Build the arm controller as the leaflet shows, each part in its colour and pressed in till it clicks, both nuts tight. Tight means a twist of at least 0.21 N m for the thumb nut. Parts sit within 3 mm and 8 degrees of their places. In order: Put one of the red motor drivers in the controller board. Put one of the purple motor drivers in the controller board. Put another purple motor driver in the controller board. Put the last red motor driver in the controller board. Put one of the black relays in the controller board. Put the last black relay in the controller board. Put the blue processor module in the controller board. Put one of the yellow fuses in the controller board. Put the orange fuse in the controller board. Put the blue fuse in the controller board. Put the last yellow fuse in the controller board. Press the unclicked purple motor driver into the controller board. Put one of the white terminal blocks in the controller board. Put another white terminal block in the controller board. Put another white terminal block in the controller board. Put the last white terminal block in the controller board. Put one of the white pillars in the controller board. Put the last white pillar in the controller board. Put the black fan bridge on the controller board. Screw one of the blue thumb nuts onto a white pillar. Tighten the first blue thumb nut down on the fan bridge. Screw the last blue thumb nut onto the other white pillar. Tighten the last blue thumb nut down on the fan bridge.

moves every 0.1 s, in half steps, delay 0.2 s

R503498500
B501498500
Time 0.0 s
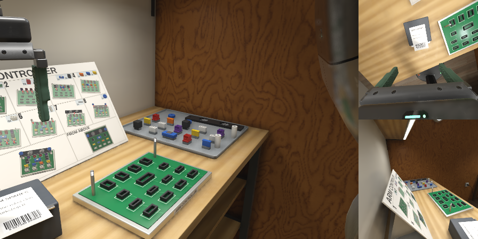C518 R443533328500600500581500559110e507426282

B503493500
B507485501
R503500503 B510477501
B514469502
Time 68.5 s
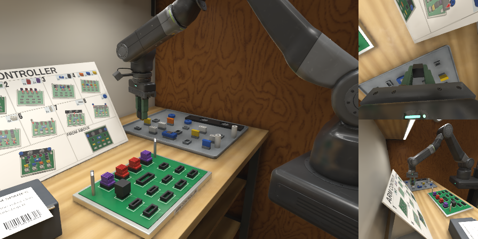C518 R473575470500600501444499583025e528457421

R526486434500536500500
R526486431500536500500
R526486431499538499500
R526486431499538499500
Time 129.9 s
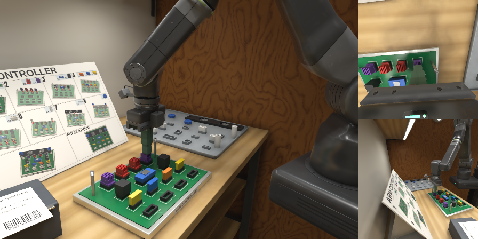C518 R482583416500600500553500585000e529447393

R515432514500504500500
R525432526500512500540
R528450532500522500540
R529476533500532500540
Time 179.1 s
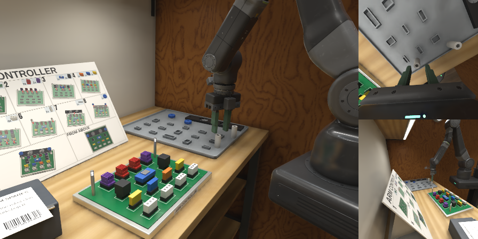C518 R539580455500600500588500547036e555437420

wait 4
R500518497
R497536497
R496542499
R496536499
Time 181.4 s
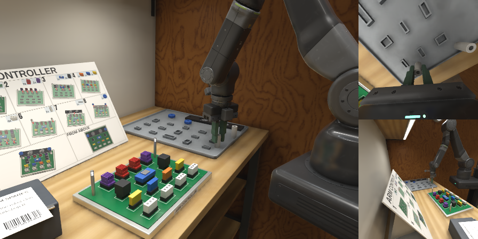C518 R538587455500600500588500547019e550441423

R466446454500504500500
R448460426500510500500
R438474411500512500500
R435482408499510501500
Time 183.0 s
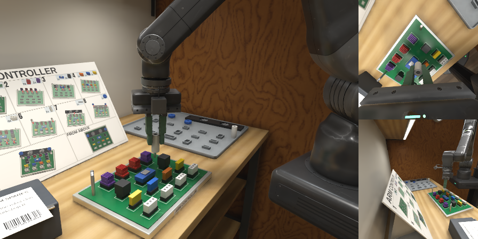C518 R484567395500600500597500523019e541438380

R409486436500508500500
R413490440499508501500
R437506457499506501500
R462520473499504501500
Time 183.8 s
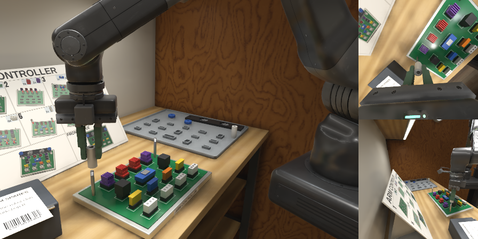C518 R457567376500600500599500514019e527448371

hold
hold
R504498501
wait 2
R501498501
hold
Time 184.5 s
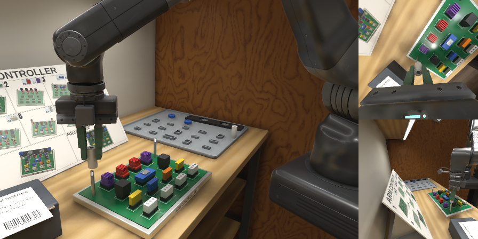C518 R457567376500600500599500514019e528448371

hold
R500506500
R497514500
R499516499
R501510501
R503504500
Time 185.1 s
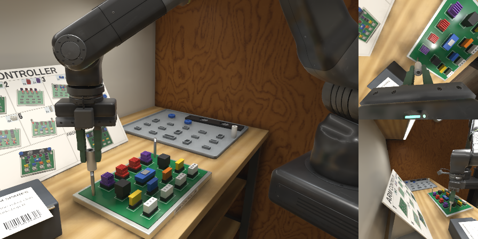C518 R456569376500600500599500514019e526450371

hold
R503500500
hold
hold
hold
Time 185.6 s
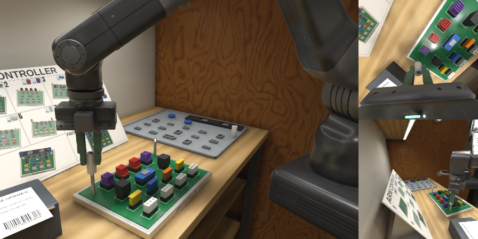C518 R457570376500600500599500514019e526450371

R503514500
R503530500
R501542501
R501544501
R501542501
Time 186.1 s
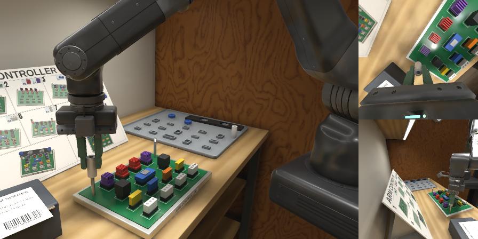C518 R457575376500600500599500514019e523453370

R503536500
R503526500
R503516500
R501508501
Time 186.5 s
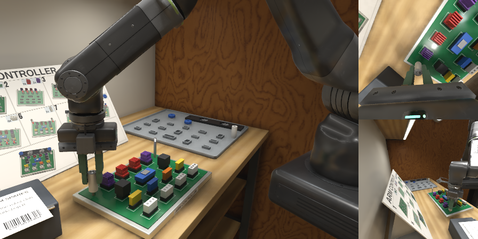C518 R457583376500600500599500514019e519457370

hold
hold
R501500501501500501514
hold
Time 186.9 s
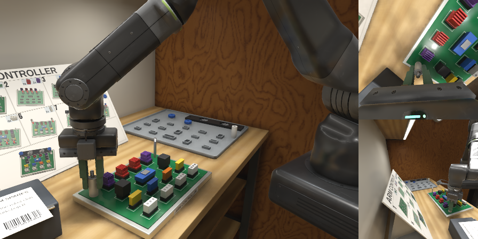C518 R457585376500600500599500514019e519457370

hold
hold
hold
R503498500
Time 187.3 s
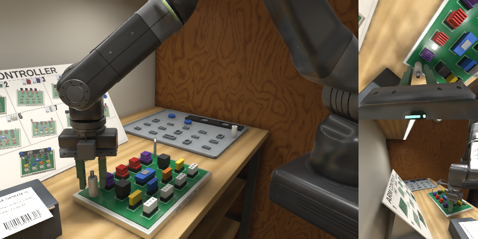C518 R457585376500600500599500514033e519458370

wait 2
R503478500
R504458501
R512440508
R522436521500502500504
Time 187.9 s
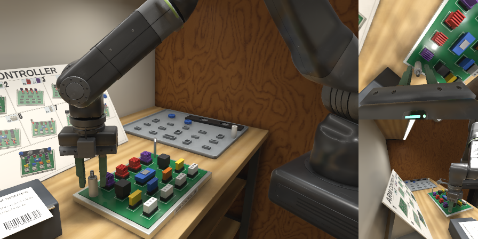C518 R457581376500600500599500514033e521455370

R544452544
R567478566499504499500
R577494576499504499500
R579500577500504500500
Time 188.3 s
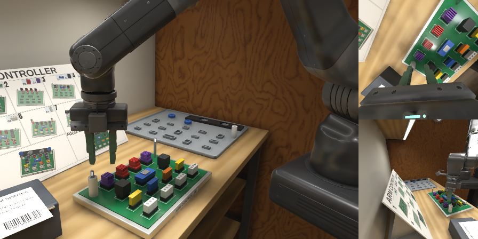C518 R465572385500600500599500512037e529446375

R579502577
R579502577501504499500
R579502577501504499500
R579502577500504500500
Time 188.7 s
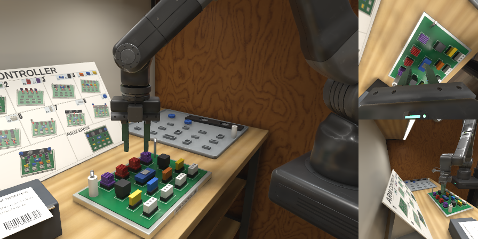C518 R482572402500600500600500510037e536440384

R576502577500504500500
R579502577501504499500
R579502577501504499500
R579502577501504501500
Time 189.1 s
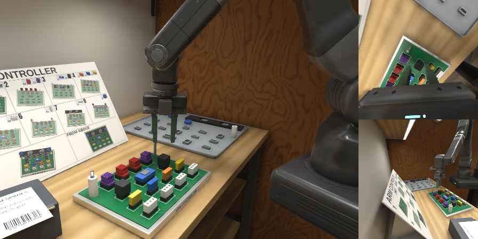C518 R498573418500600500600500507037e543437393

R579502577501504501500
R577500576501504499500
R577502576501504499500
R579502577
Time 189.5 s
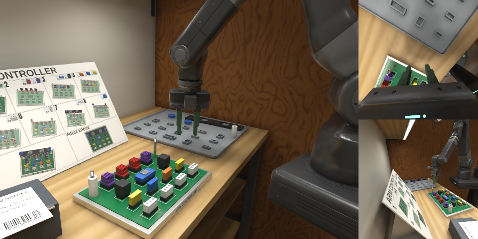C518 R514573434500600500600500504037e549435403

R579502577501504499500
R579502577501504499500
R577502578501504499500
R577502578501504499500
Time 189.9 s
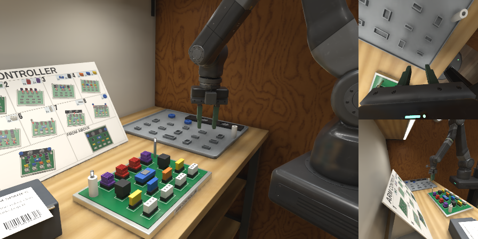C518 R533574453500600500600500501037e556435413

R577502576501504499500
R577502576500504500500
R576502577500504500500
R571506573
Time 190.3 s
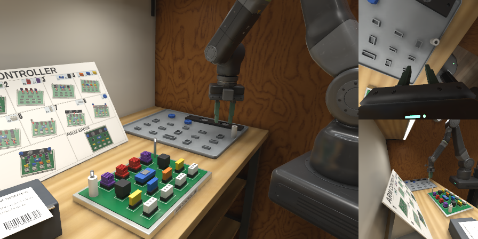C518 R547575467500600499600500498037e563436424

R551518551501502499500
R529530527
R510524510
hold
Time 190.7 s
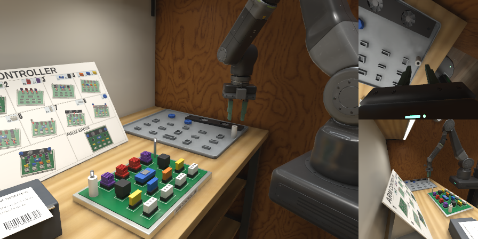C518 R558578479500600499600500497037e567439434

hold
R500498500
R500502500
R496516496
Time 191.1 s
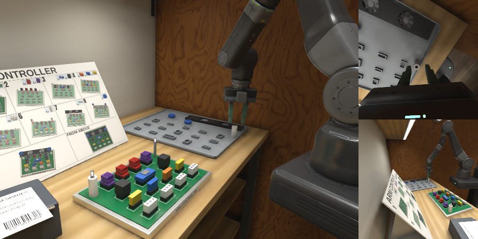C518 R558580479500600500600500497037e566440435

R494532492
R496542493
R497538497
R500524497
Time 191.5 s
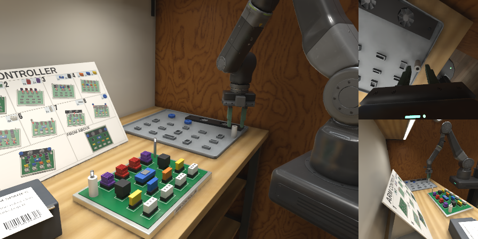C518 R557586478500600500600500497037e563444439

hold
R501498499
R500498500501500501464
hold
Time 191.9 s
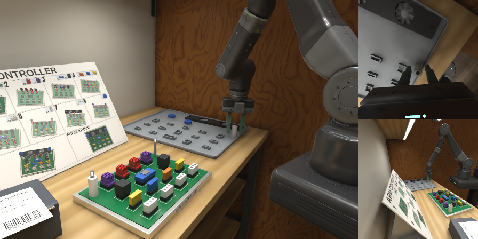C518 R557589478500600500600500497037e562446441

R501498499
hold
hold
hold
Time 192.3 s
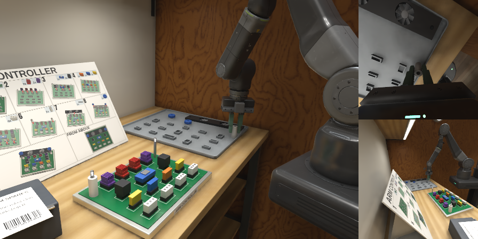C518 R557589478500600500600500497019e562445441

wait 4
R498500496
hold
hold
R501498499
hold
